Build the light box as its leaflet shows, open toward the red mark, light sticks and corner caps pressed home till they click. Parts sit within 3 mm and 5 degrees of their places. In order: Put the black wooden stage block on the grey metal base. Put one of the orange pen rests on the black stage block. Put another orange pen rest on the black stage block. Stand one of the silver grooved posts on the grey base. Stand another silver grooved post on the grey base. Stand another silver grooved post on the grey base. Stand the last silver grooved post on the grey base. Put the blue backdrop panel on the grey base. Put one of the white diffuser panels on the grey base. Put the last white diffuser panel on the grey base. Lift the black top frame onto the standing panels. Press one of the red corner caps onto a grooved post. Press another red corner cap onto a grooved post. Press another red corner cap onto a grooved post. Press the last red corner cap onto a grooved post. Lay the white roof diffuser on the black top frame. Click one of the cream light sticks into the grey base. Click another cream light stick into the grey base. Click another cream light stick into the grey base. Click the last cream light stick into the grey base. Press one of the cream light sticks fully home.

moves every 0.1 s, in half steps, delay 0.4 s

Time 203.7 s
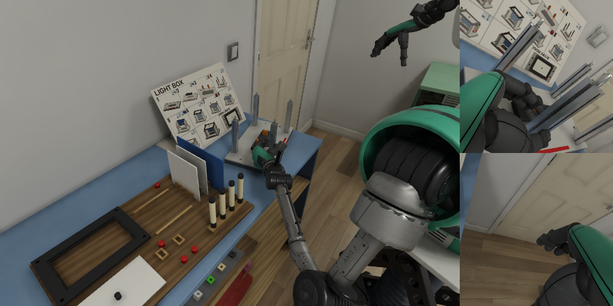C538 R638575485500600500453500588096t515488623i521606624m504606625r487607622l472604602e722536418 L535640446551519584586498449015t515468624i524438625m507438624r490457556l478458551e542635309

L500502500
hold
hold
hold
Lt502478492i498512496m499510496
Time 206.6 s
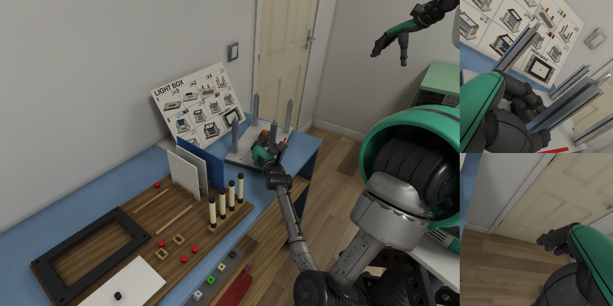C538 R638575485500600500453500588096t515488623i521606624m504606625r487607622l472604602e722536418 L535640446550518584586501449015t515468624i524438625m506438624r490457556l478458551e542635309

hold
hold
L502500499
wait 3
L501500498
hold
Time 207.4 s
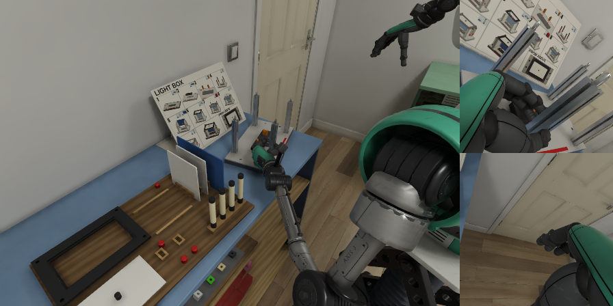C538 R638575485500600500453500588096t515488623i521606624m504606625r487607622l472604602e722536418 L535640445551518584585502448015t515468624i524438625m506438624r490457556l478458551e542634308

hold
hold
hold
hold
L498498499
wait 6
L502500499
hold
L500500500
hold
hold
hold
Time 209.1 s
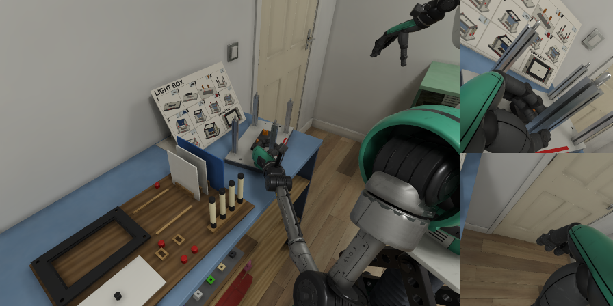C538 R638575485500600500453500588096t515488623i521606624m504606625r487607622l472604602e722536418 L535640445551518584585502448015t515468624i524438625m506438624r490457556l478458551e542634308

hold
L500500500
hold
L500500500
L500500500
L500502500
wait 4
